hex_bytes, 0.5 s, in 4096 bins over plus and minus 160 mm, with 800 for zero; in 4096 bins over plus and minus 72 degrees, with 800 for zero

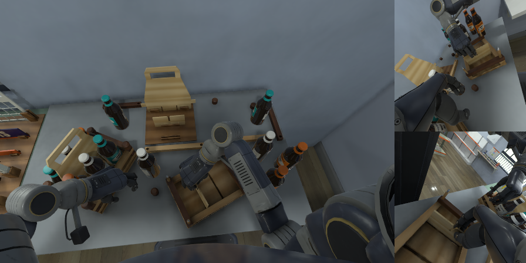R -7 656 173, -1 100 -2, -83 -2 -55, 0, tips 16 38 124, 24 53 125, 7 52 125, -10 43 55, -22 42 50. L -223 603 131, 0 100 -1, -75 0 -66, 41, tips 15 -19 124, 24 -75 125, 6 -74 125, -10 -40 66, -21 -39 59. Base. Head -6 60. Camera 735, 0 87 50, 100 0 0

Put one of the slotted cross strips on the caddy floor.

8007F784C800800800FFF800800800800800800800800800800800800800800800800800800800800800928800800800800800800800800800800800800800800800800800800800800
